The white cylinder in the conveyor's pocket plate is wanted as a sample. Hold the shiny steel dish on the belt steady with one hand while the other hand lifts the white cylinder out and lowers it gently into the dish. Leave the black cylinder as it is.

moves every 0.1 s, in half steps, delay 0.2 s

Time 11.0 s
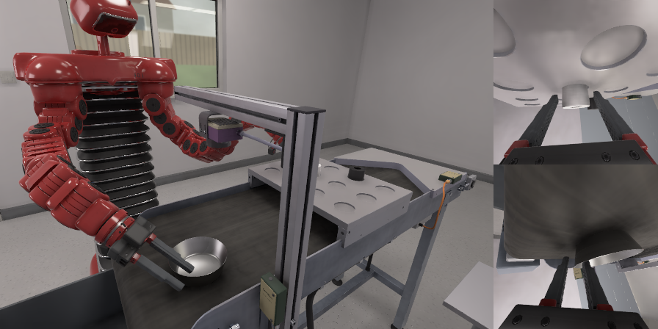C521 R474597345580558486535473590026e384558391 L562581449566561455556500583070e478569488

R499498503499500498497
hold
R496498502500500500497
R496496502
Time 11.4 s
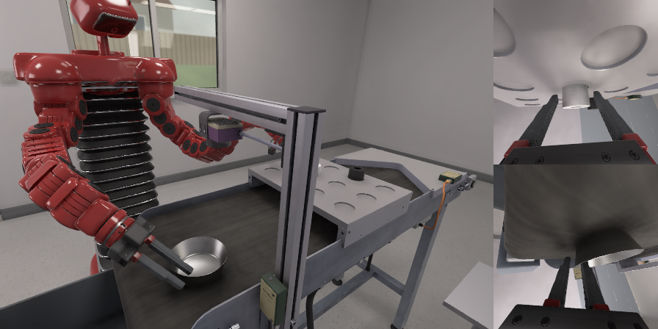C521 R474597345580558486535473590020e384558391 L562581449566561455557500583070e478569488

R496496502500500500497
hold
R497498503500500500497
hold
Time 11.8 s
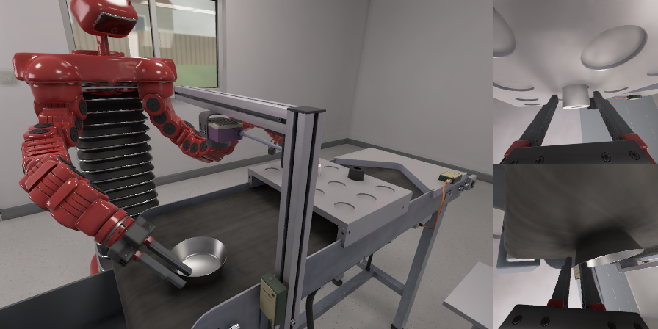C521 R474597345580558486535473590014e384558391 L562581449566561455557500583070e478569488

R496498502500500500497
hold
R498498501500500500497
hold
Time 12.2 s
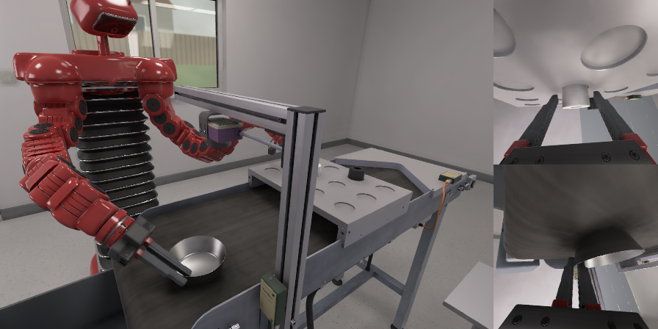C521 R474597345580558486535473590007e384558391 L562581449566561455556500583070e478569488

hold
R496498502500500500507
hold
hold
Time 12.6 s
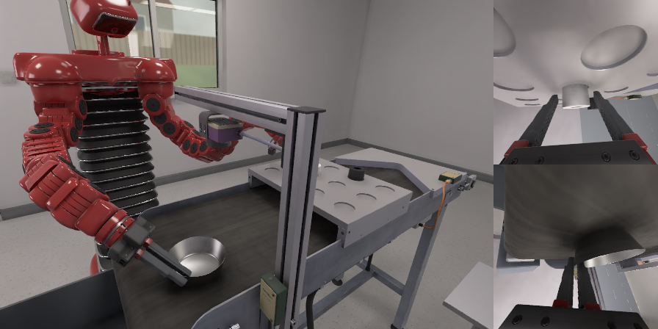C521 R474597345580558486535473590006e384558391 L562581449566561455557500583070e478569488

hold
hold
L498496501500500500494
hold
L498496501500500500494
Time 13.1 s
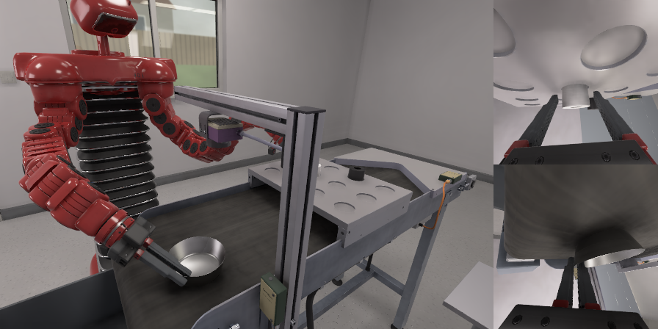C521 R474597345580558486535473590006e384558391 L562581449566561455557500583070e478569488

hold
L496498502499500498494
hold
L498498501500500500494
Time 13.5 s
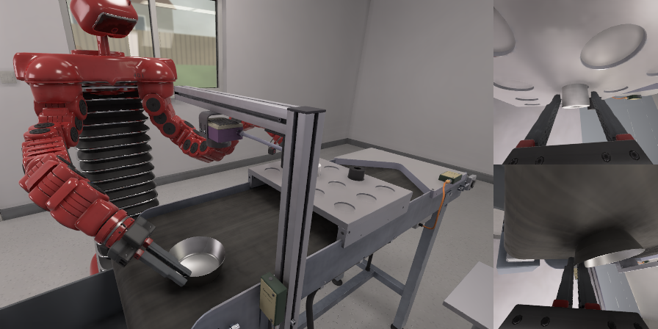C521 R474597345580558486535473590006e384558391 L563581449566561455556500583054e478568488

L498496501
L498496501500500500494
hold
hold
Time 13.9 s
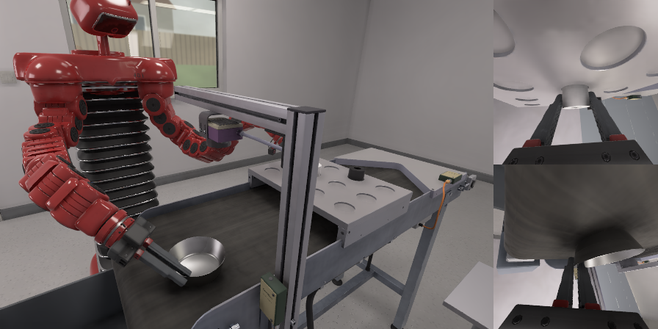C521 R474597345580558486535473590006e384558391 L563581450566561455556500583050e478569488

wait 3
L498492501
L498486501
L498480501
L498478501
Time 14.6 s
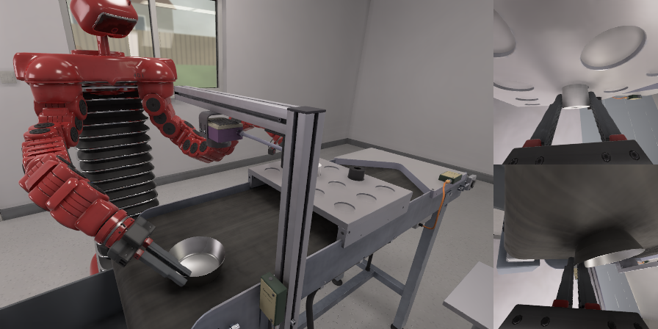C521 R474597345580558486535473590006e384558391 L562581449566560455557500582049e478569488

L495476498
L489476494
L481478487500502500500
L473482479
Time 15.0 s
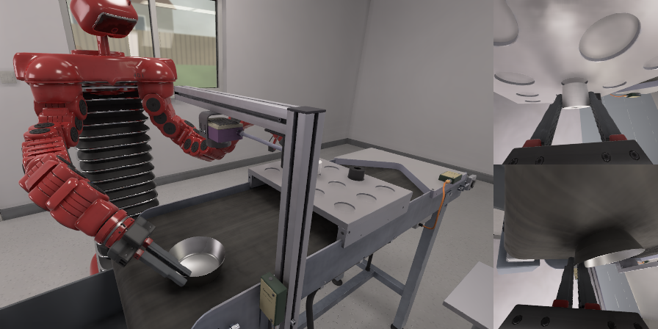C521 R474597345580558486535473590006e384558391 L562577449566560455557500582049e479567488

L467486476500504500500
L463490471500504500500
L460494465500506500500
L458498462502506499500e474510463
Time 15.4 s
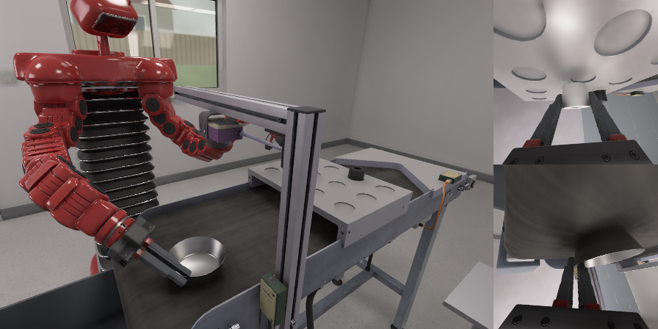C521 R474597345580558486535473590006e384558391 L558575446565560454558500581049e477565485

L454498457502508499500
L451498454500508500500
L448496453500508500500
L445498452500508500500
